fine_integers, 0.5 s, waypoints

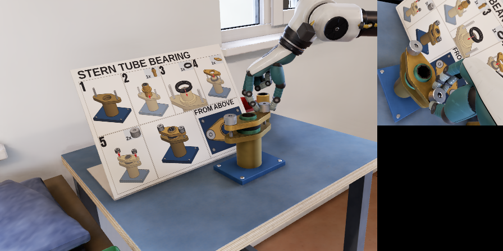R 375 -350 145, 0 -1 -100, 100 6 0, 19, tips 15 30 124, 24 64 125, 6 64 125, -10 42 56, -22 42 51. Base. Camera 245 401 383, 37 -86 -34, -93 -37 -9
37547,-34973,14513,21470,22890,-108,1931,1532,2961,12420,2406,6367,12519,617,6416,12516,-995,4240,5594,-2194,4203,5086,0,0,0

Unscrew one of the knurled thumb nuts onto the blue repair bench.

37609,-34948,14646,16725,26608,-5,429,1645,4642,11922,2247,5590,12239,602,5627,12220,-1007,4266,5590,-2158,4204,5074,-10,11,0
